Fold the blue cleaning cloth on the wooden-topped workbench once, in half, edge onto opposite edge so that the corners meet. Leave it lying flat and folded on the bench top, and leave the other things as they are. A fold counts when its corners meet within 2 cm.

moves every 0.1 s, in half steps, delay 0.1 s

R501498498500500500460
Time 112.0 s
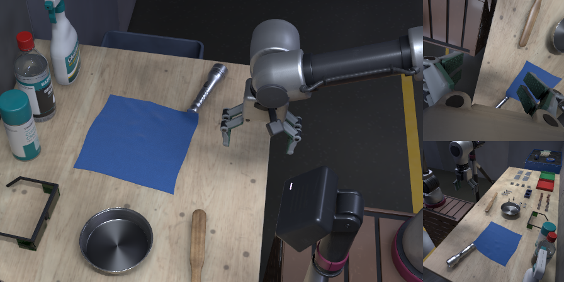C552 R537752447501600500401501512112

R486498498500502500460
R465498500500502500460
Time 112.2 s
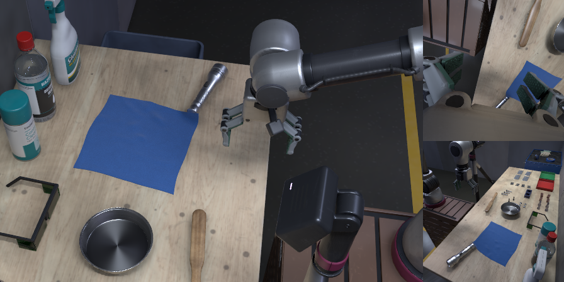C552 R536752447501600499401501513112

R437506502500504500500
R411516503500506500460
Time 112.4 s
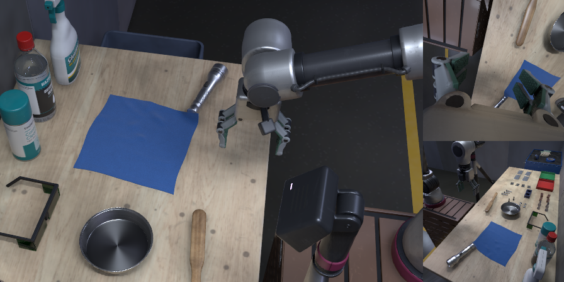C552 R530752447501600499401501514074

R399530503501508502460
R401544504501508502500
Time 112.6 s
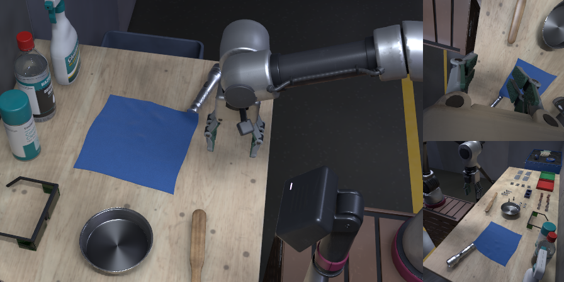C552 R519755448501600500401501517071

R410558502501508502500
R418568502499508502500
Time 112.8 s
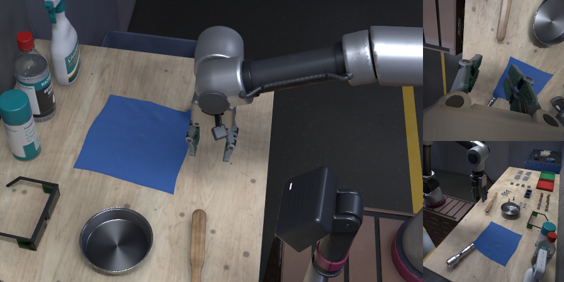C552 R512760448501600500402501519043

R429578502499508502500
R439586502501508502500
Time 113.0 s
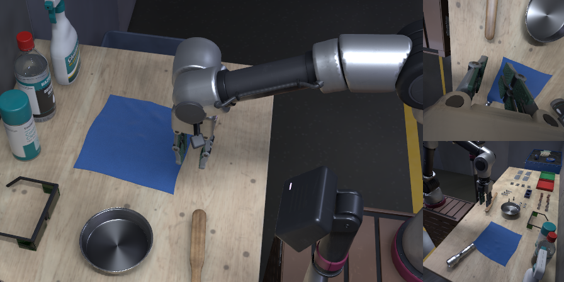C552 R502770449501600499403502522035

R454584501501508502500
R473572500501506502500
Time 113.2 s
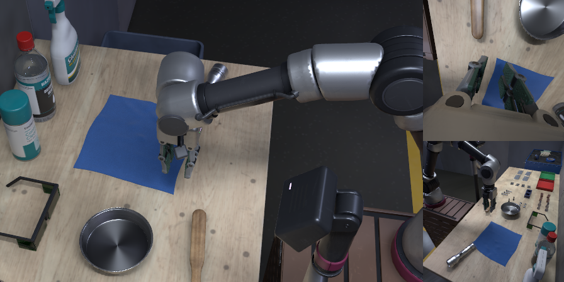C552 R496779449502600500403501525035

R488552498501504504500
R497530497
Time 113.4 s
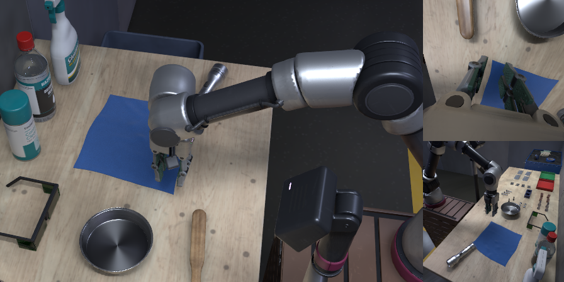C552 R494785449501600500404501527035

R501512498
R502502499
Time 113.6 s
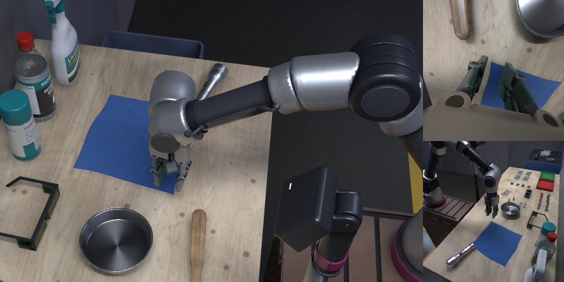C552 R494787449500600500404500527035

R502498499500500500500
hold
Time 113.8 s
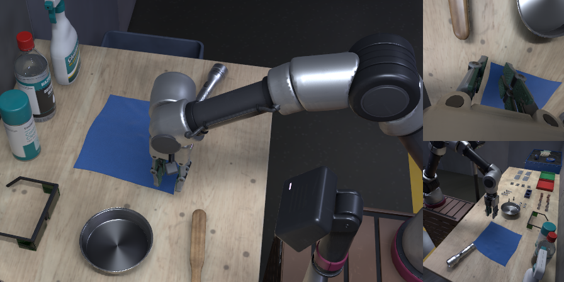C552 R494788449500600500404500527035

hold
R502512499500498500500
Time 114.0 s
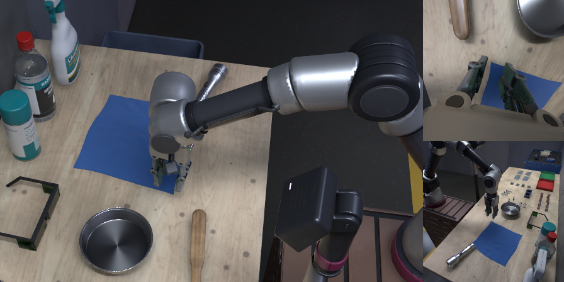C552 R494788449500600500404500527035

R504534499500492500500
R506548500500490500500
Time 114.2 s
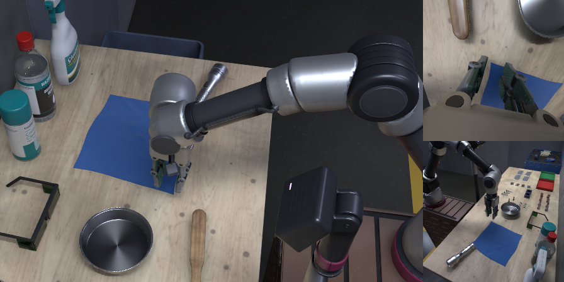C552 R494790449500600500403500526035

R507548498500490500500
R505538497502492501500
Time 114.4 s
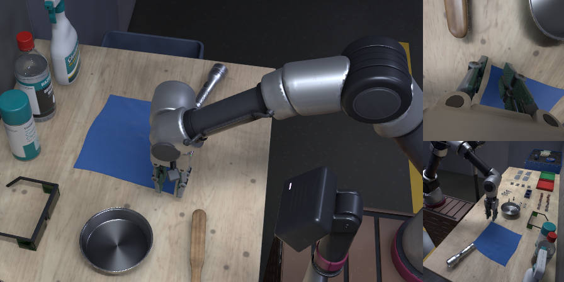C552 R495797449500600500402501521035

R502528499
R501518498
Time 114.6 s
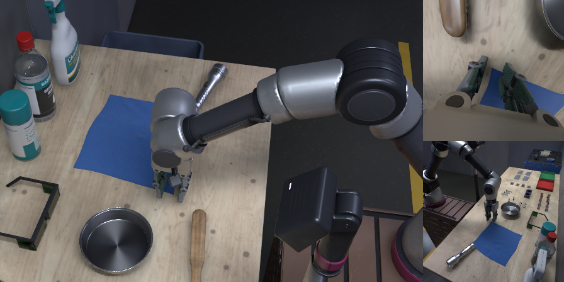C552 R495800449500600500402500519035

R501514498
R501508498
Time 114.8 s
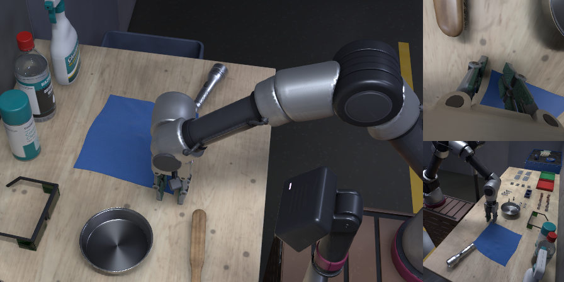C552 R495801449500600500402500519035

R503504497
hold
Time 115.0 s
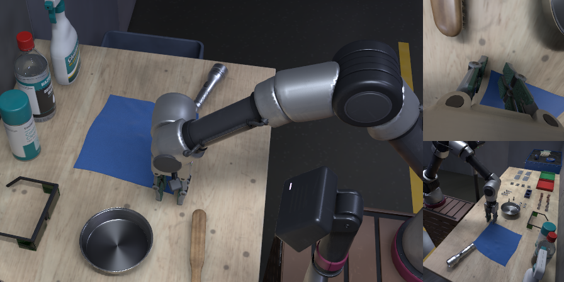C552 R495802449500600501402500519035

R503504497498500499500
hold
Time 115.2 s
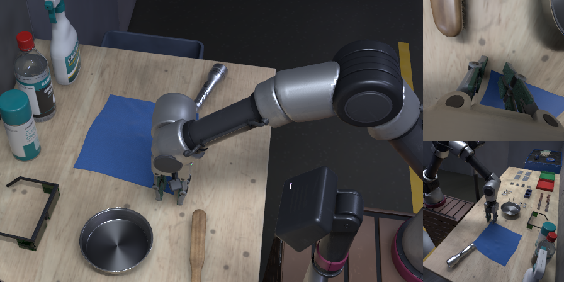C552 R495802449499600501402499519035

hold
R505504497501500498465
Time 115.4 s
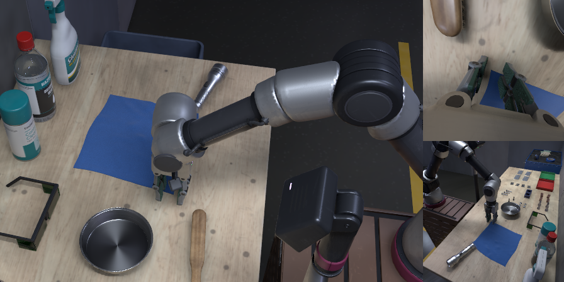C552 R495802449499600500402499519035

hold
hold
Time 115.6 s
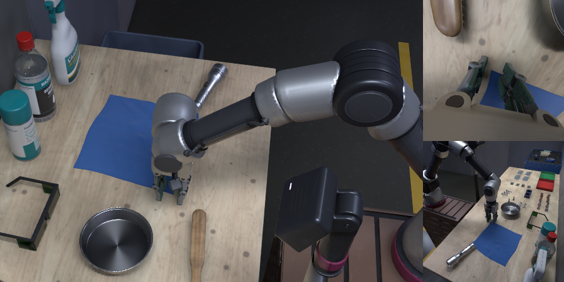C552 R495802449499600501402499519034

R503504497
hold
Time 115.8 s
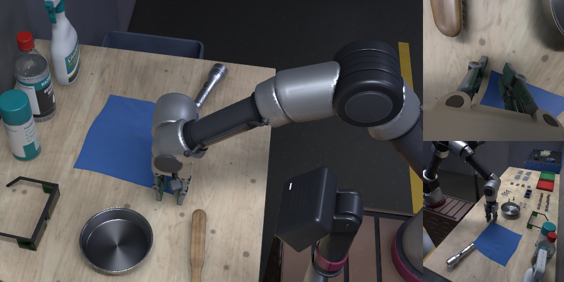C552 R495802449499600501402499519029

hold
hold
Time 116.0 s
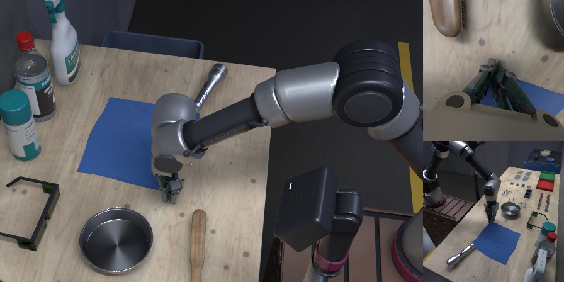C552 R495802449500600501402499519002

hold
hold
R501484498
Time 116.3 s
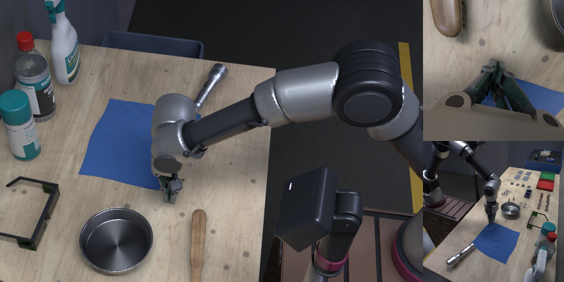C552 R495802449500600501402500519002

R496460501
R482436503
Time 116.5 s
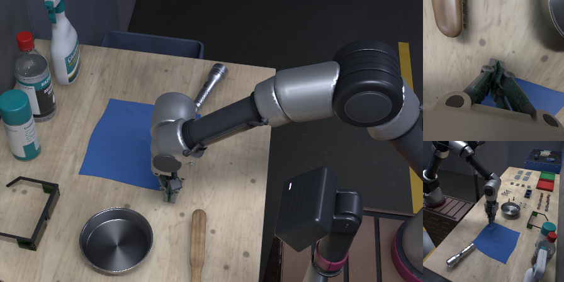C552 R494799449500600501402500519002

R469428507499502502500
R451432510499504502500
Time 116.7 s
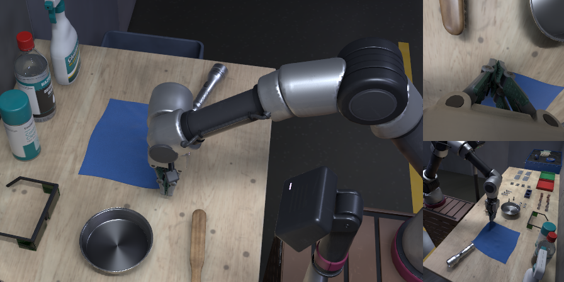C552 R492793450500600500402500519002

R437442515499504502500
R426456516501504502500
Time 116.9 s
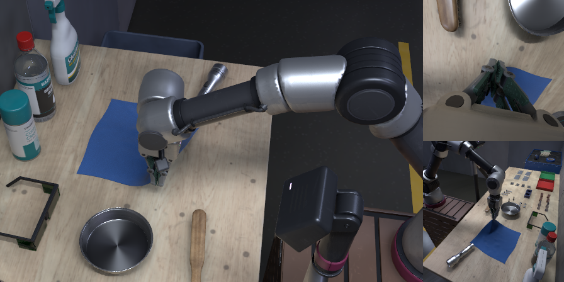C552 R485785452499600500402499521002

R422470516501506504500
R428482516501506504500
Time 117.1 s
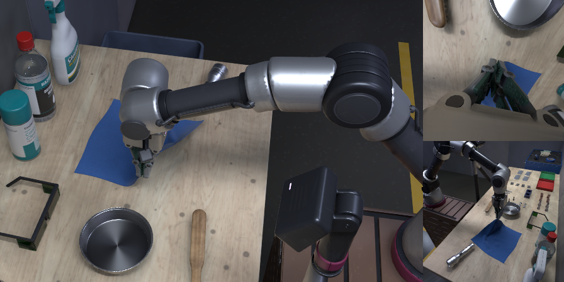C552 R476782454498600500403498523002

R440492513501504504500
R458498508501504504500
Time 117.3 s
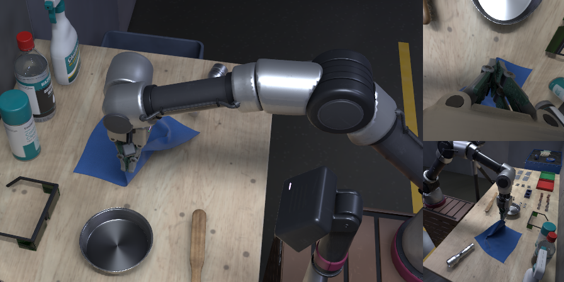C552 R470781455497600500403497525002

R475500505
R489498501
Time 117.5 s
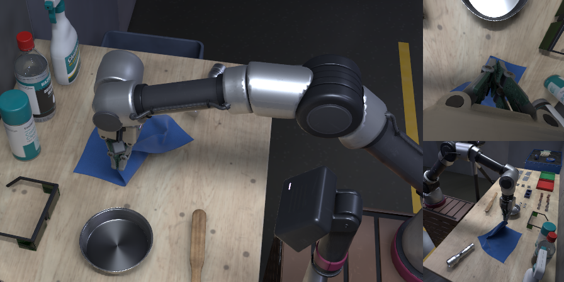C552 R467782456496600501403496526002

hold
hold
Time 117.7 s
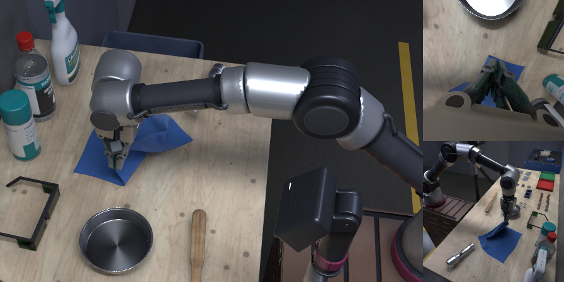C552 R466782456496600501403496526002

R502498499
hold
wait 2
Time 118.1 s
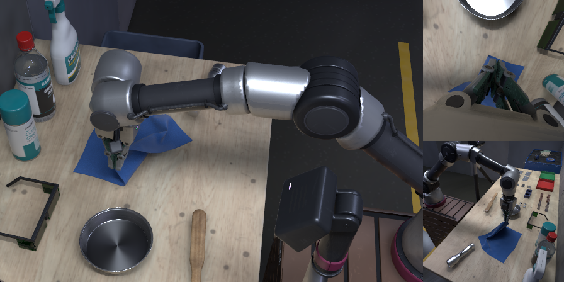C552 R466782456496600501403496526002

R504494495
hold
hold
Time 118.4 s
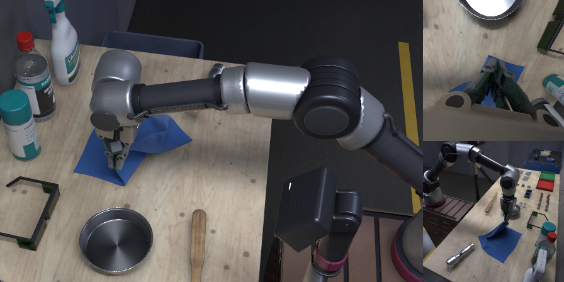C552 R466781456496600501403496526002

hold
R496498499
R465504506501500502500
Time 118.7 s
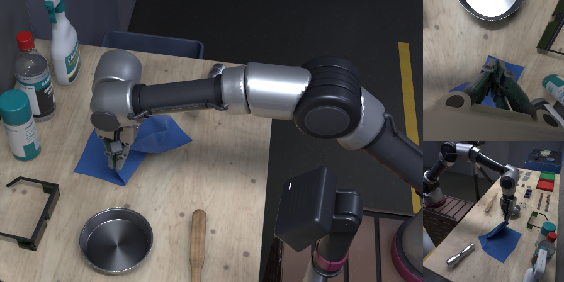C552 R466781456496600501403496526002

R431514515503502505500
R416532516502502507500
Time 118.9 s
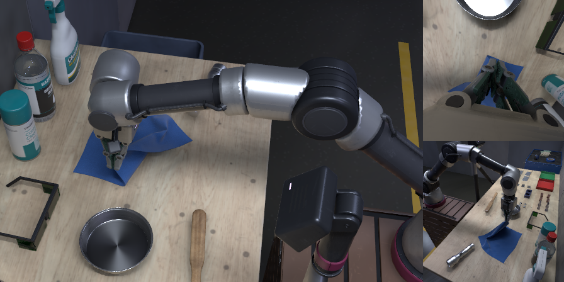C552 R461782457495600501404495526002

R423546514
R440554511500502506500
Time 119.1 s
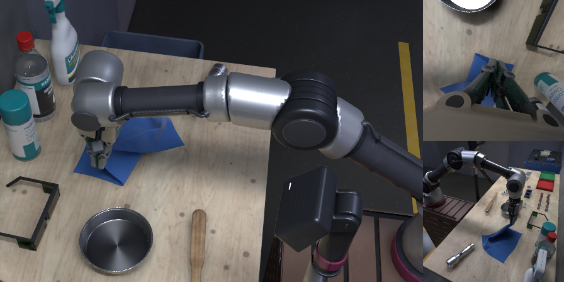C552 R452786459494600501404494527002

R458554508
R474546503
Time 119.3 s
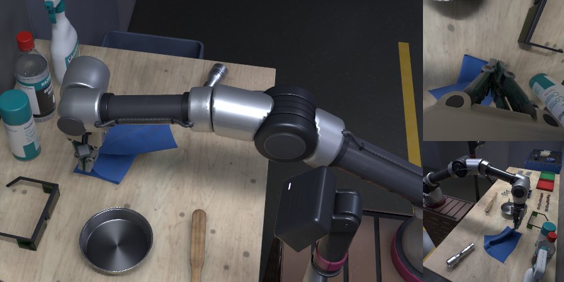C552 R447793460493600501404492528002

R487536500
R496518499
